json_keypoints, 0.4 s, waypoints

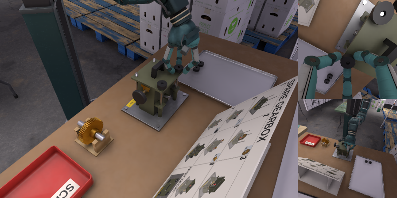R 333 -359 162, 0 0 -100, -69 72 0, 31, tips 0 -24 153, 21 12 153, -20 12 153. Base. Camera 120 -893 571, 14 69 -70, 98 -19 1
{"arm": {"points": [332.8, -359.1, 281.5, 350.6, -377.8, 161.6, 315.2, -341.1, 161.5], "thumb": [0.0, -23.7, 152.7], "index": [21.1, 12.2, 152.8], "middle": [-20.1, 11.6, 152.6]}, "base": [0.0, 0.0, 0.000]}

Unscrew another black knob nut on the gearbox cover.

{"arm": {"points": [332.3, -359.3, 280.7, 343.0, -369.2, 160.7, 321.5, -349.8, 160.7], "thumb": [0.0, 7.8, 133.5], "index": [-17.1, -9.8, 123.0], "middle": [17.6, -10.2, 122.8]}}
